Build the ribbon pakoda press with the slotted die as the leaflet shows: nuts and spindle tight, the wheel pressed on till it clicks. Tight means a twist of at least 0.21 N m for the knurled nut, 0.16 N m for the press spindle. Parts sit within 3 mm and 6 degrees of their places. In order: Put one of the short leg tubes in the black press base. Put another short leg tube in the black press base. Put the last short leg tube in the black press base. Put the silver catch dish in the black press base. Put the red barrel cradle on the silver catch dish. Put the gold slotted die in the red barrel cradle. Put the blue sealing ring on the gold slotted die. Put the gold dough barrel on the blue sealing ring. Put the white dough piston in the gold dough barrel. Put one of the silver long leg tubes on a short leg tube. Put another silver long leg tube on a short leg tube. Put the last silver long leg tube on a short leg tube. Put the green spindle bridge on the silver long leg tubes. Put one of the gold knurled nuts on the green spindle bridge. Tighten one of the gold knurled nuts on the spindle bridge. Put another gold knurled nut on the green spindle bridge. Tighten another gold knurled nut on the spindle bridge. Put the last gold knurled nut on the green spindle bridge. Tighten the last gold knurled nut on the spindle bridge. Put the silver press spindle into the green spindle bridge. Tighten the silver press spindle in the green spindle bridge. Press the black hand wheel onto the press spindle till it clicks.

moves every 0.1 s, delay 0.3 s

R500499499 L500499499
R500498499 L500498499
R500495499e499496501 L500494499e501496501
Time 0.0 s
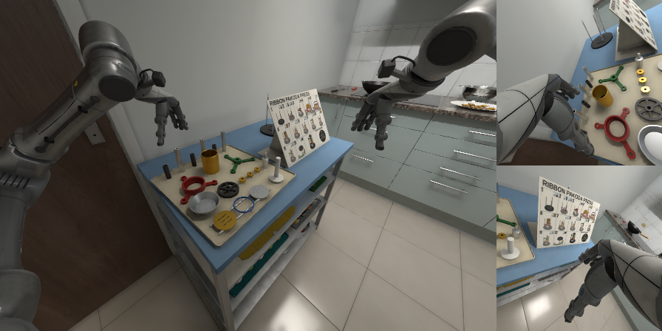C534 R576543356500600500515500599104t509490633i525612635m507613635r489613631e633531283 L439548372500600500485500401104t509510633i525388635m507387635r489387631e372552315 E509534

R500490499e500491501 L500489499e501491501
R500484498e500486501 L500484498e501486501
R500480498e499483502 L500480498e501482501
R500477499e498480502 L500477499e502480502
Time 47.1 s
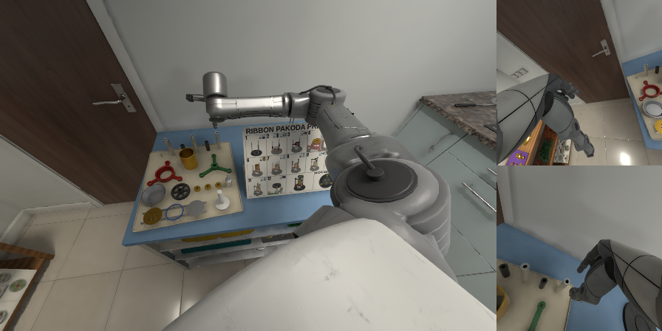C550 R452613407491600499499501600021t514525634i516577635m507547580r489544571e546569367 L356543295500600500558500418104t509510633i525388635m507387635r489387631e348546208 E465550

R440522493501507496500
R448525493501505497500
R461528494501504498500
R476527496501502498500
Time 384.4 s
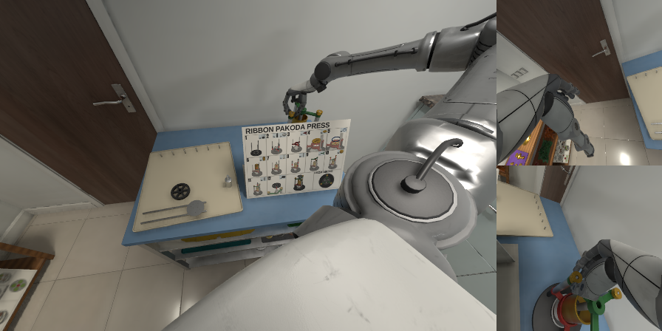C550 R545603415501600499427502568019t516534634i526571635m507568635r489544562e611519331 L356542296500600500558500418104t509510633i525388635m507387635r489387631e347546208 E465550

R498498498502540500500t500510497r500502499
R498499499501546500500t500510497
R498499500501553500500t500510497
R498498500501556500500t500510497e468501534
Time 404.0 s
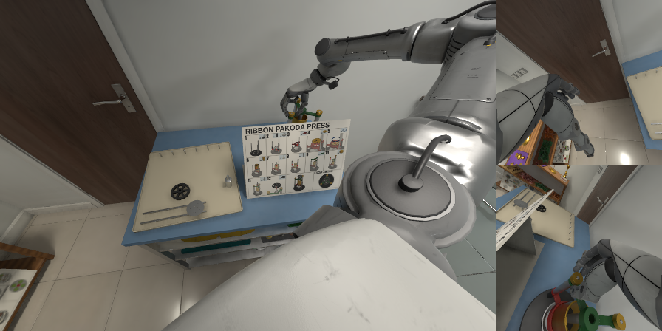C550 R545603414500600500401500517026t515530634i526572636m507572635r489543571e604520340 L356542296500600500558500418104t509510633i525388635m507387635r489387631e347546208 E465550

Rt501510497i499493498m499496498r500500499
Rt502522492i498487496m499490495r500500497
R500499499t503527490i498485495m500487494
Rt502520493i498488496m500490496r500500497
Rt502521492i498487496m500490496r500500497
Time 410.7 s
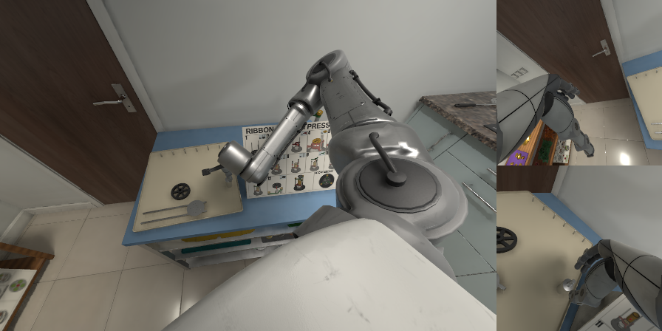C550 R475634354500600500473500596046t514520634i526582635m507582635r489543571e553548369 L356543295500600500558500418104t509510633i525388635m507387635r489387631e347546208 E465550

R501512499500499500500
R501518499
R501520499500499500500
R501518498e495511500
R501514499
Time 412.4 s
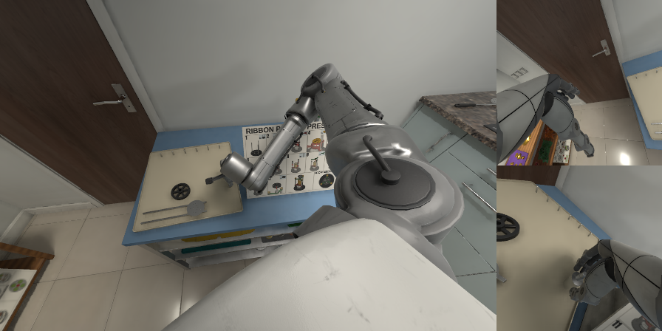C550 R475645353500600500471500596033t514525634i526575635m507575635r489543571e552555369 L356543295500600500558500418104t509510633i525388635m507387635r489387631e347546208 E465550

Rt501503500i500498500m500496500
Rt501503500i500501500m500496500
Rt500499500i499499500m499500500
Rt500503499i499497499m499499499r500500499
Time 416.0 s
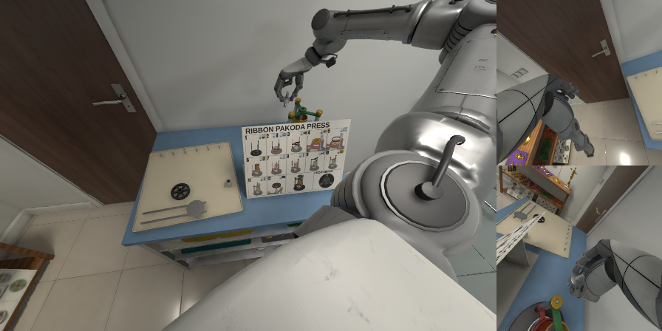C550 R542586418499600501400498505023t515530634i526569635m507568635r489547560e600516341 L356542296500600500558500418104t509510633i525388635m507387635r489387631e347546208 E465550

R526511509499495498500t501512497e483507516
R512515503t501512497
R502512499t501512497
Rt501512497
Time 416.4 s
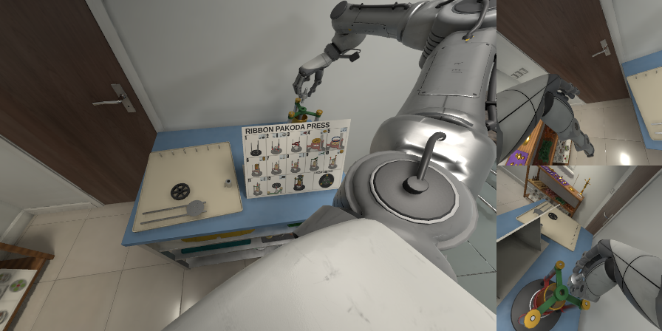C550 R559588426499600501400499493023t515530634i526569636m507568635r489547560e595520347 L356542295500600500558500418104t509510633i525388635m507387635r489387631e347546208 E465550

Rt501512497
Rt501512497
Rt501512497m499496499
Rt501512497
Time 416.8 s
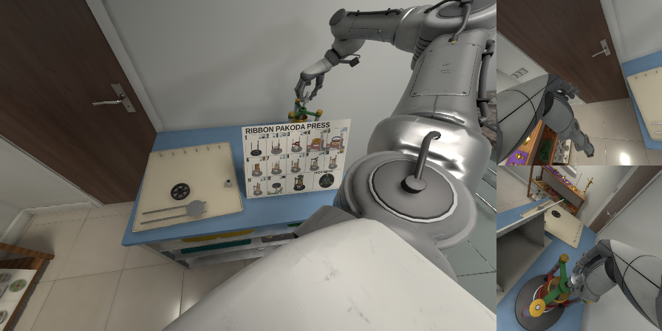C550 R560592426500600500400500492023t515530634i526569636m507568635r489547560e594521348 L356542295500600500558500418104t509510633i525388635m507387635r489387631e347546208 E465550

Rt501512497
R499498497t501512497m500495498
R498498497t500511497
Rt500511497
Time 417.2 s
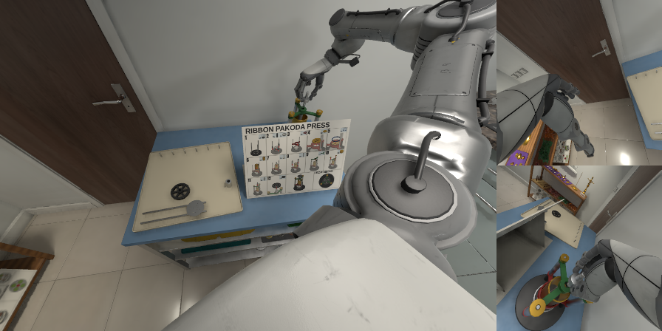C550 R560592426500600500400500492023t515530634i526569636m506569635r489547560e594521348 L356542295500600500558500418104t509510633i525388635m507387635r489387631e347546208 E465550

Rt500511497
Rt500511497
Rt500511497
R500500498t500511497
R500503498t500511497
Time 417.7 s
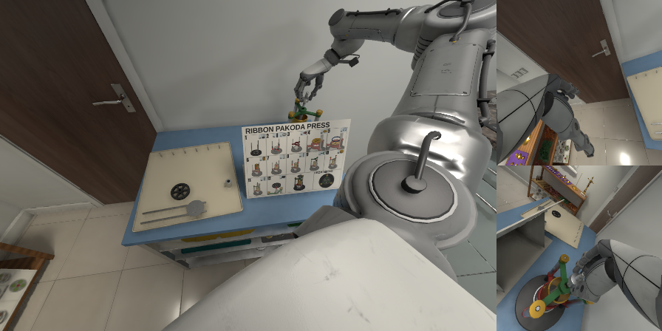C550 R559592426500600500400500492023t515530634i526569636m507569635r489547560e594520348 L356542295500600500558500418104t509510633i525388635m507387635r489387631e347546208 E465550

R499504498t500511497
R499503498t500511497
R500503498t500511497
R500503498t500511497
R500503498t500511497
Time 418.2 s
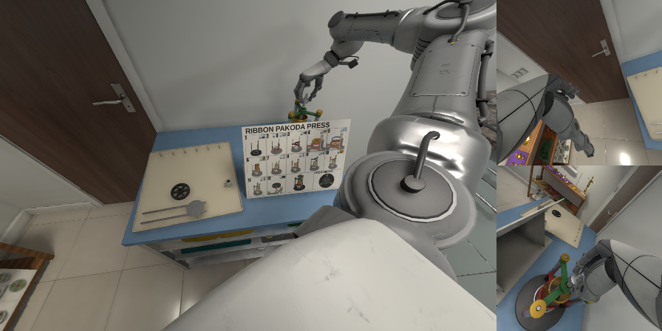C550 R559594426500600500400500492023t515530634i526569636m507569635r489547560e594521348 L356542295500600500558500418104t509510633i525388635m507387635r489387631e347546208 E465550

R499502498t500511497
R499502499t500511497
R500503499t500511497
R500503498t500511497
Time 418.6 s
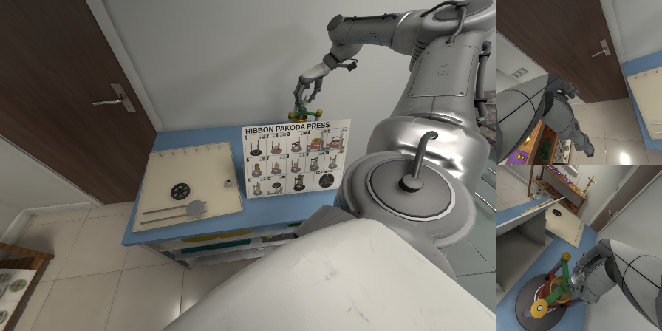C550 R560596425500600500400500492023t515530634i526569636m507569635r489547560e594522349 L356542295500600500558500418104t509510633i525388635m507387635r489387631e347546208 E465550

R500503498t500511497
R500502498t500511498
Rt500511498
Rt500511497
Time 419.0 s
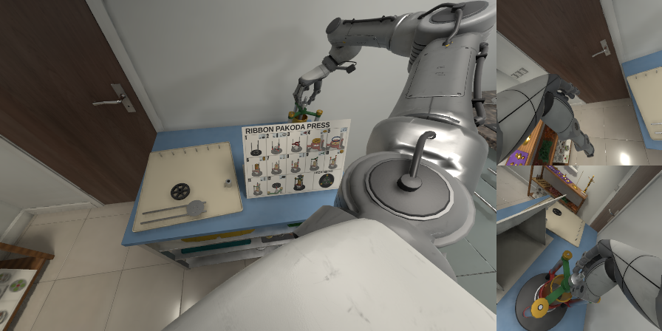C550 R559598426500600500400500492023t515530634i526569636m507569635r489547560e594523349 L356542295500600500558500418104t509510633i525388635m507387635r489387631e347546208 E465550

R500500498499500500500t500512497
Rt500512497
R500499498500500500500t500512497m500496499
R500499498501512500500t500511497
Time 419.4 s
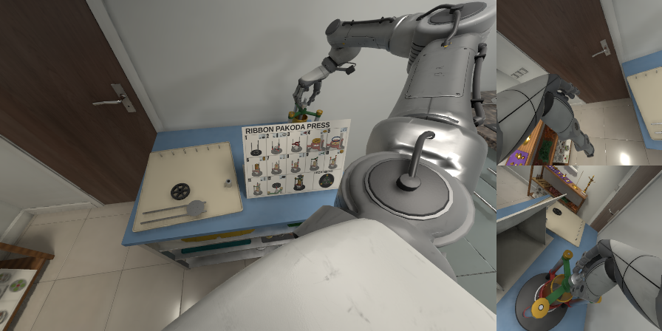C550 R560598426500600500400500492023t515530634i526569636m507569635r489547560e593523349 L356542296500600500558500418104t509510633i525388635m507387635r489387631e347546208 E465550

R500500498500534500500t500511497
R501500497500546500500t500512497
R502500497501544500500t500512497
R502500498501540500500t500511497
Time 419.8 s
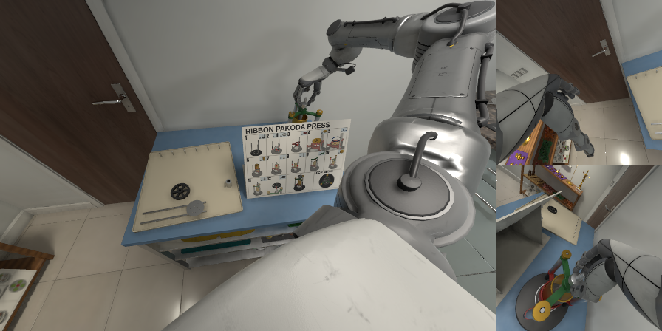C550 R560598426500600499401500514023t515530634i526569636m507569635r489547560e599521345 L356542295500600500558500418104t509510633i525388635m507387635r489387631e347546208 E465550

R501500498501538500500t499510497m500495498
R500500497501536500500t499510497
R500500497501534501500t499510497
R500500497501534501500t499510498i499493498
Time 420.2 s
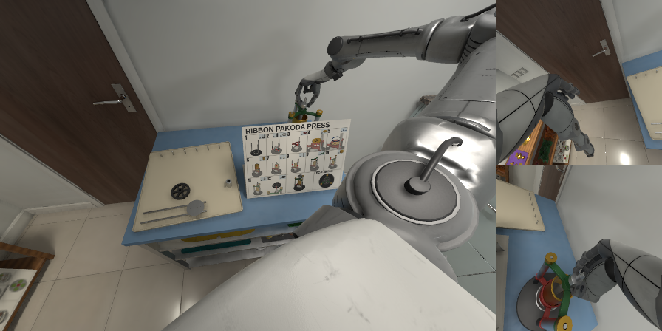C550 R560598426501600499427501569023t515531634i526570636m507569635r489547560e609519333 L356542296500600500558500418104t509510633i525388635m507387635r489387631e347546208 E465550

R500500497501536500500t499510498
R500500497501538500500t499510498
R499500497501543500500t499510497
R499500497501550500500t499510497
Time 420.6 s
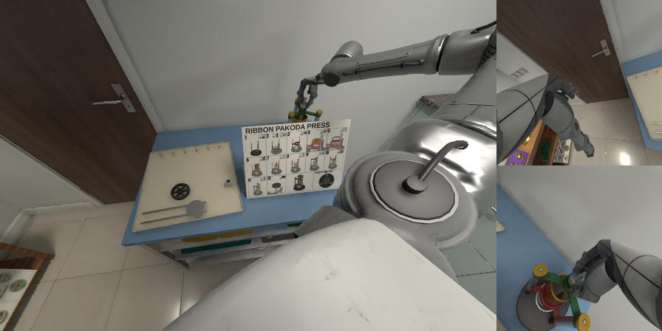C550 R560598425500600499471501596023t515531634i526570636m507570635r489547560e612519330 L356542296500600500558500418104t509510633i525388635m507387635r489387631e347546208 E465550

R499500498501554499500t499509497e475499529
R499500498500555499500t499509498i499492498
R499499498500555499500t499509498
R499500497499556499500t499510498e457500536
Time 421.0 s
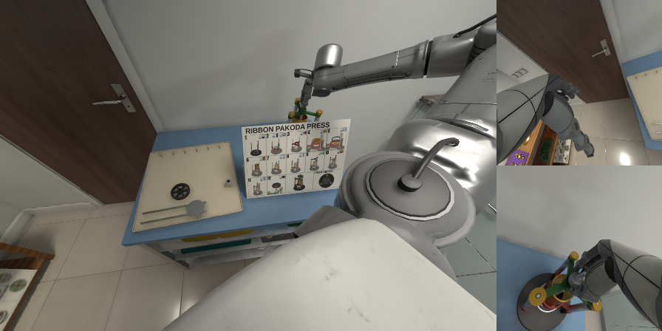C550 R560599425499600500539500592023t515531634i526570636m507570635r489547560e607520336 L356542296500600500558500418104t509510633i525388635m507387635r489387631e347546208 E465550

R499500497499556499500t499510498
R499499498499555499500t499510498e451501533
R499500498499556499500t499510498
R499500498499556499500t500511497e452506526
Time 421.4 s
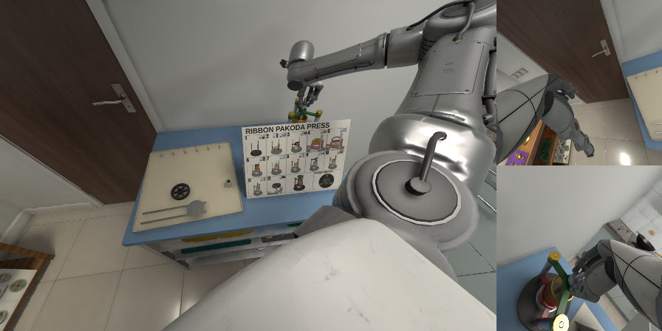C550 R560599425499600501594501534023t515531634i527570636m507569635r489547560e591520350 L356543296500600500558500418104t509510633i525388635m507387635r489387631e347546208 E465550

R499500498499553499500t500506499i499497499m500498499
R499500498499550499500t500501500i500501500m500501500e456508519
R499500497499543500500t500499500e455501516
R499499498500525500500i500501500m500502500
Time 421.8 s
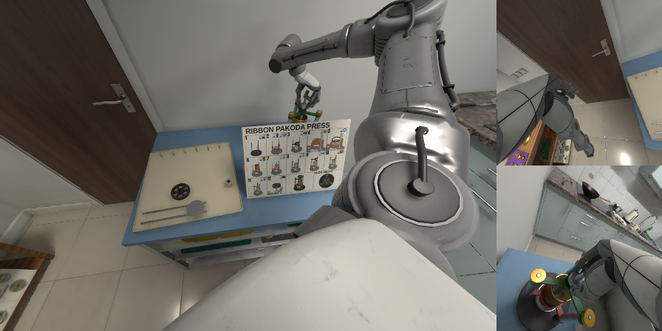C550 R560599425500600501590501456023t515530634i527569636m507569635r489547560e574522360 L356543295500600500558500418104t509510633i525388635m507387635r489387631e347546208 E465550

R500497499500508499500t500499500i500501500
Ri500501500m500502500
Rt499495499i500505499m500505500
Rt499494499i499506499m500506500r500498505
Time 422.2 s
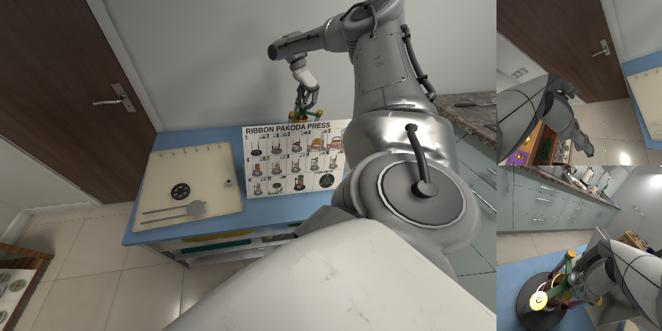C550 R559599425500600500565500424026t515528634i527571636m507570635r489547560e564521363 L356542295500600500558500418104t509510633i525388635m507387635r489387631e347546208 E465550

R500499499t499496500i499505500
Rt500500501i499502500r500499506
R501499499t500502500r500499506
Rr500499505
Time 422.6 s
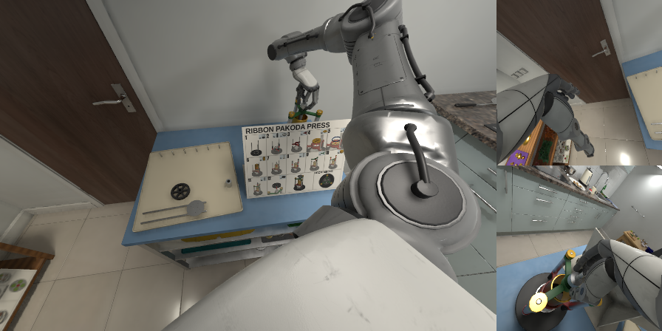C550 R559599425501600500565500424037t514523634i526577635m507576635r489545564e563521364 L356542295500600500558500418104t509510633i525388635m507387635r489387631e347546208 E465550

Rr500499504
Rr500499502
hold
R500499498500486500500e502494498
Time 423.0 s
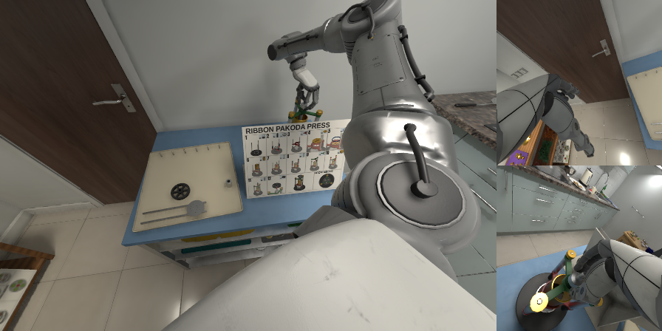C550 R559599425501600500565500424036t514525634i526577635m507577635r489544571e563521364 L356542295500600500558500418104t509510633i525388635m507387635r489387631e347546208 E465550

R501499498500463500500
R501498498500448500500
R501498498501444501500e535486482
R501499498501444501500
R500499498501444500500e547502476
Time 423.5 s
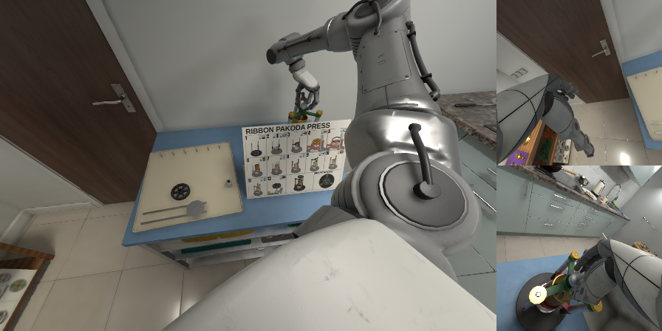C550 R560600425501600500587499451036t514525634i526577635m507577635r489543571e571517359 L356543295500600500558500418104t509510633i525388635m507387635r489387631e347546207 E465550

R500499499501444500500
R501499499501444501500
R501499499500443501500
R500499498501443501500
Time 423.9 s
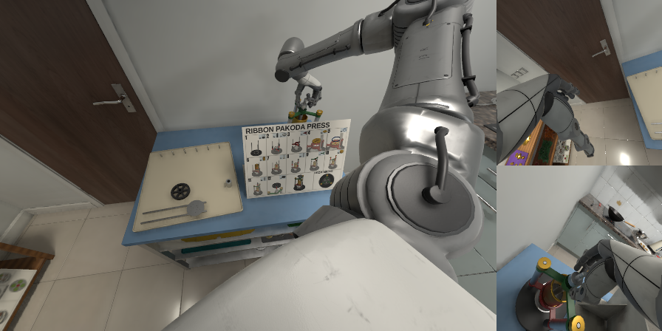C550 R560599425500600500595500532036t514525634i526577635m507577635r489543571e590516350 L356543295500600500558500418104t509510633i525388635m507387635r489387631e347546208 E465550

R500499498501444501500
R501499498501444502500
R501498499501449502500
R501497499501457502500
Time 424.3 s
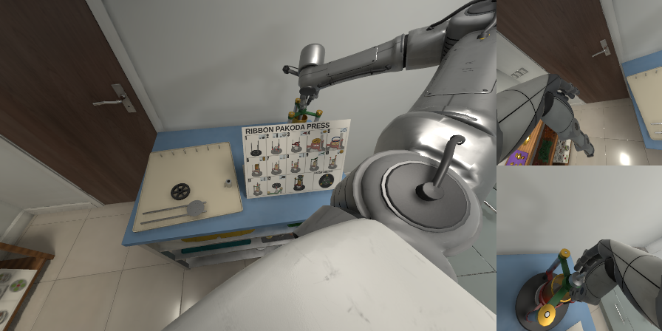C550 R559600425501600499540500592036t514525634i526577635m507577635r489543571e607519336 L356543296500600500558500418104t509510633i525388635m507387635r489387631e347546208 E465550

R501498499501462501500
R501498500501464501500
R501498500500466501500
R501498500500467501500
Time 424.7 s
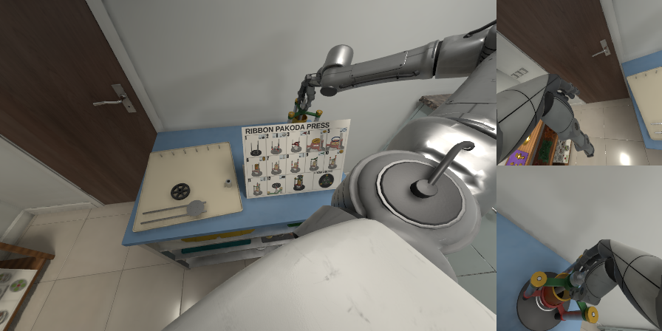C550 R559600425500600499471501596036t514525634i526577635m507577635r489543571e612519330 L356543296500600500558500418104t509510633i525388635m507387635r489387631e347546208 E465550

R500497499500467500500t500501500i500499500m500499500
R499497499500463500500t501504500i500496500m500496500
R499498499499458500500
R498498499499454501500i500496500m500496500
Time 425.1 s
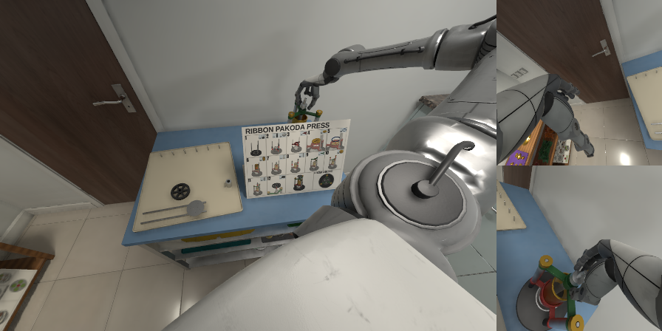C550 R560600425500600500428500569036t514525634i526577635m507577635r489543571e609518334 L356543296500600500558500418104t509510633i525388635m507387635r489387631e347546208 E465550

R498498499499449501500t500503500i500501500m500501500
R498498499499445500500m500501500
R498498498499443499500t500503500e446533544
R499499497498468499500t500503500
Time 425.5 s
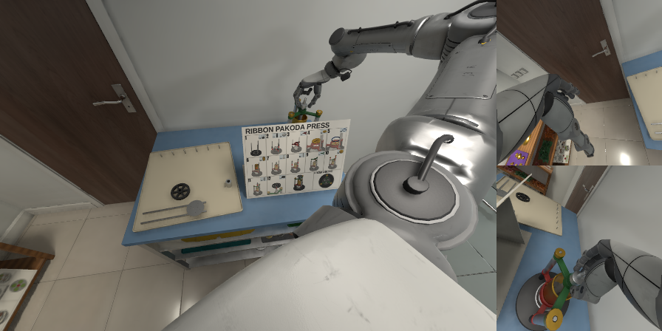C550 R560599426500600501401500513028t515529634i526573635m507573635r489543571e597522347 L356543296500600500558500418104t509510633i525388635m507387635r489387631e347546208 E465550

R500501497498513499500t500502500i500498500m500499500
R501499496499545499500t500506498i499496499m500497499r500501498
R503497495499556500500t501510497i499494499m500495498r500500497
R501497496500554501500t501510497r500500497
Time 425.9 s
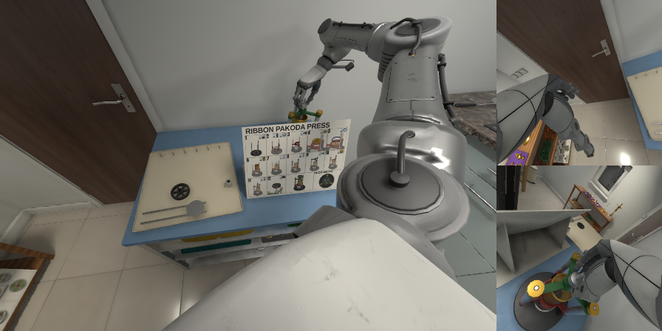C551 R560599426499600501409500458028t515530634i526576635m507574635r489543571e588528354 L356543295500600500558500418104t509510633i525388635m507387635r489387631e348546207 E465550

R499498498501549501500t500508498i500495499m500495499r500500497
R499498498501545500500t500507499r500500497
R499498498501540501500t500507499r500500497
R499498499501536501500t500508498i499495499r500500497
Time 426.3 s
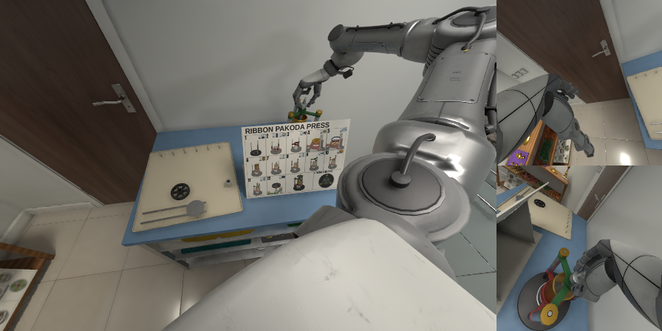C550 R560600426501600499405501532024t516533633i525573635m507573634r489543568e605521339 L356542295500600500558500418104t509510633i525388635m507387635r489387631e347546208 E465550

R499498499501534501500t500509498m499494498r500501497
R499498498501534500500t500509497i499495499r500501497
R499498498501535500500t500509498r500501497
R499498499502536500500t500509498
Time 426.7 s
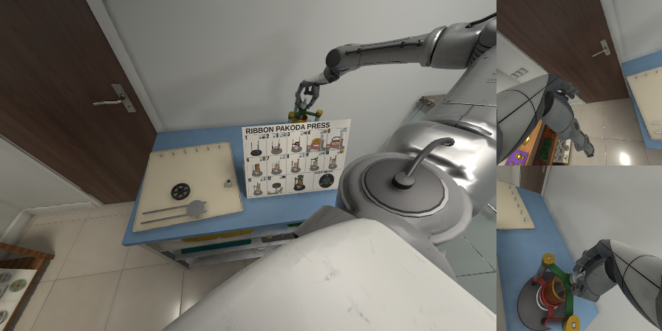C550 R560600425500600498438502579023t516533634i526572635m507572635r489544565e611519331 L356543296500600500558500418104t509510633i525388635m507387635r489387631e347546208 E465550

R499498499502540500500t500509498r500501498
R500498499501548500500t500509498
R500498500501554500500t500510498r499502499e477501527
R500498500500557500500t500510498m500496499
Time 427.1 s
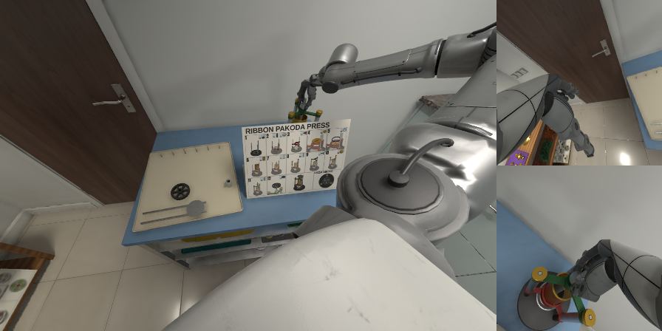C550 R560600425500600499486501599023t516533634i526572635m506571635r489545561e612520331 L356542296500600500558500418104t509510633i525388635m507387635r489387631e347546208 E465550

R500498500500557499500t500510497
R500499499499556499500t501512496
R500499499499557499500t501512496
R501499499499557499500t501512497e453504534
